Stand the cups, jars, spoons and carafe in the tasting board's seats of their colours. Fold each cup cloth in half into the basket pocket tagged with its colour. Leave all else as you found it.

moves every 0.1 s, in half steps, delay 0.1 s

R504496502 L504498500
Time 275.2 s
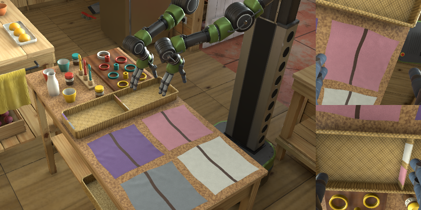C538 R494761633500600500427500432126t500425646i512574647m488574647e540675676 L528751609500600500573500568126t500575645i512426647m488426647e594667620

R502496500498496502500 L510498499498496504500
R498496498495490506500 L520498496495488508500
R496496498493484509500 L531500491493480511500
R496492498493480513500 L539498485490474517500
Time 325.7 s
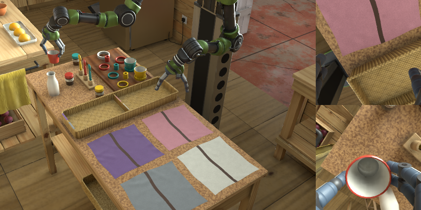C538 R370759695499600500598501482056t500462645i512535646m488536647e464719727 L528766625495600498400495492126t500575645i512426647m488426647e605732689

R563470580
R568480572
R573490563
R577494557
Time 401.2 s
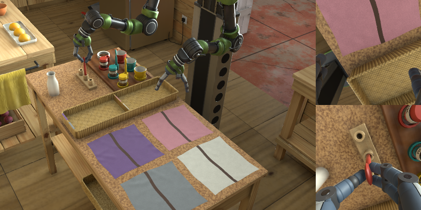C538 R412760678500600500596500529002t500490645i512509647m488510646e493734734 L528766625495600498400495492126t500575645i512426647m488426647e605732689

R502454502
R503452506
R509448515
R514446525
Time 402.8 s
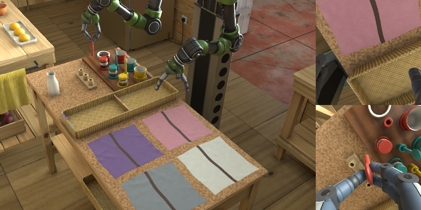C538 R421741706499600499600501507002t500490645i512509647m488510646e499737743 L528766625495600498400495492126t500575645i512426647m488426647e605732689

R548508571500526500500
R552512571500526500500
R552516569500524500500
R547516560500520500500
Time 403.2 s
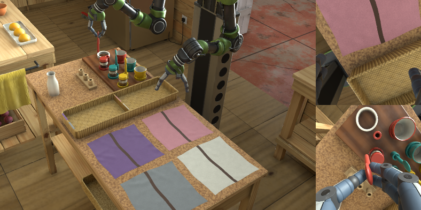C538 R428743718499600500600501493002t500490645i512509647m488510646e507739748 L528766625495600498400495492126t500575645i512426647m488426647e605732689

R538516550502516498500
R529518535
R520522524502506500500
R515524515t500507498i500491496
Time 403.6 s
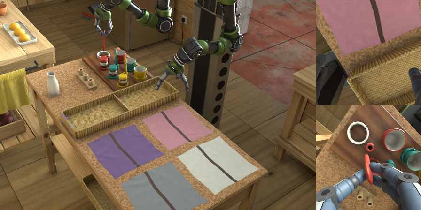C538 R435745726500600500599500483002t500490645i512509647m488510646e516739753 L528766625495600498400495492126t500575645i512426647m488426647e605732689

R511524509
R509524507
R508524505
R506518505
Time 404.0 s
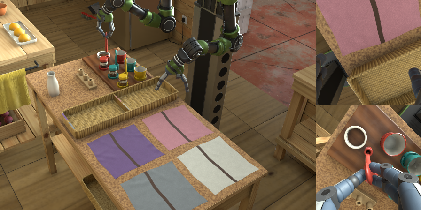C538 R437749728499600501598501482002t500490645i512509647m488510646e521739755 L528766625495600498400495492126t500575645i512426647m488426647e605732689

R504512502
hold
hold
hold
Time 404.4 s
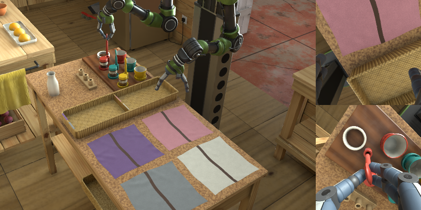C538 R437752728499600501598501482002t500490646i512509647m488510646e523739756 L528766625495600498400495492126t500575645i512426647m488426647e605732689

hold
R502504500
R500508500
R500514500
R500518500
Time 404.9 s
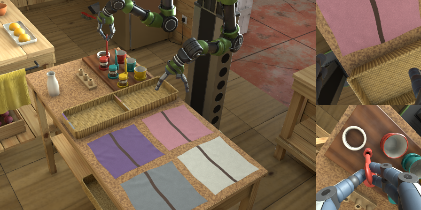C538 R437753728499600501598501482002t500490646i512509647m488510646e523739756 L528766625495600498400495492126t500575645i512426647m488426647e605732689

R500520500
R502522500
R502522500
R502524500498500500500
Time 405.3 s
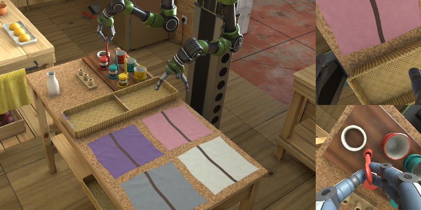C538 R437756728499600501598501482002t500490646i512509647m488509646e525739756 L528766625495600498400495492126t500575645i512426647m488426647e605732689

R502524502
R502524502
R502524500
R502524500
